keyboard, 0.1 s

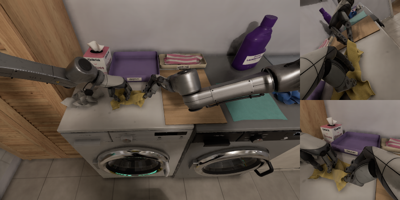R -20 488 460, -58 81 -9, -15 0 99, 0, tips 17 42 135, 26 53 135, 6 54 136, -11 51 132. L -133 526 467, 9 100 3, -93 10 -36, 22, tips 15 -31 134, 25 -70 135, 6 -70 135, -11 -70 131. Base. Head 0 49. Camera 557, 0 76 66, 100 0 0

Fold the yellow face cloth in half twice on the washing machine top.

L> r1 z2 thumb 0 2 0 index 0 -2 0 middle 0 -2 0 ring 0 -3 0
